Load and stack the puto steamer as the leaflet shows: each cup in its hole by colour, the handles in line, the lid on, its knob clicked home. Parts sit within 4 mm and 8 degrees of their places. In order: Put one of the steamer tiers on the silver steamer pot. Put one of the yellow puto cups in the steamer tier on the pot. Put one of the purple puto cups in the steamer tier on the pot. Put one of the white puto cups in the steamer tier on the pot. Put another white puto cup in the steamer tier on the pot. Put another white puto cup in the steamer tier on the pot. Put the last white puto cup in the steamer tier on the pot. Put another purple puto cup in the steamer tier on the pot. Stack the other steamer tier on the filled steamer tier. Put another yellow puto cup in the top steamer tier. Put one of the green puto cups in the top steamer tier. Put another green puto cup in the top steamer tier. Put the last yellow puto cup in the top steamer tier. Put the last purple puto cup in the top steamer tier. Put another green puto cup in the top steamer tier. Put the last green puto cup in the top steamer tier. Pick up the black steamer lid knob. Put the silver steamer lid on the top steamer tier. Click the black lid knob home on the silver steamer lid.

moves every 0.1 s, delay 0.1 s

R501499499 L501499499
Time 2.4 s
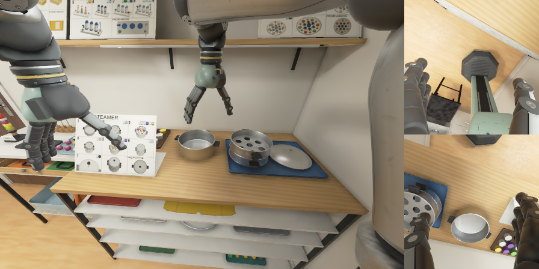C531 R506542355500600500405500469126t500425645i523574647m500574647r477574647e547482291 L432548312500600500595500531126t500576645i523426647m500426647r477426647e409483240 E482531

Li500498499r500498499
Li500490495r500490495
R500500498 Li500486493r500486493
Li500480489r500480489
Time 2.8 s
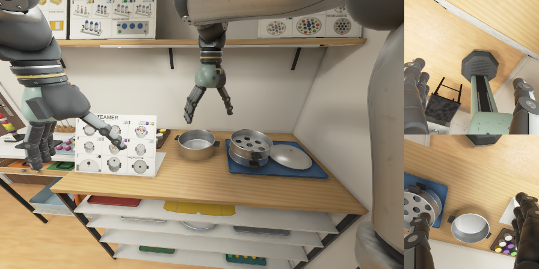C531 R506542355500600500405501469126t500425645i523574647m500574647r477574647e547482291 L432548313500600500595500531126t500576645i523415642m500426647r477415642e409483240 E482531

Li500485491r500485491
Li500487491r500487491
Li500491493r500491493
hold
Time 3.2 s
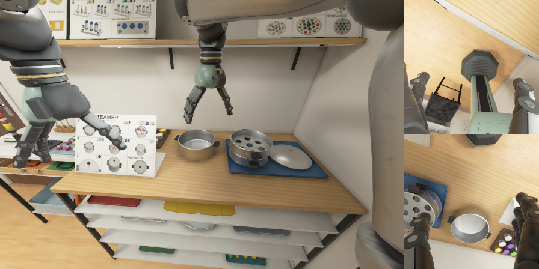C531 R506542355500600500405501469126t500425645i523574647m500574647r477574647e547482291 L432548313500600500595500531126t500576645i523399631m500426647r477399631e409483240 E482531

hold
Ri500503499r500503499
Ri500511495r500511495
Ri500517491r500517491
Ri500521487r500521487
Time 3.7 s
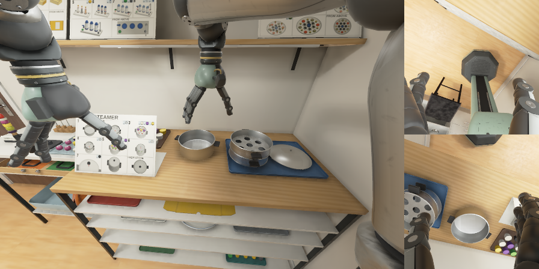C531 R506542355500600500405501469126t500425645i523583643m500574647r477583643e547482291 L432548313500600500595500531126t500576645i523398630m500426647r477398630e409483240 E482531

Ri500517489r500517489
Ri500511492r500511492
Ri500507494r500507494
hold
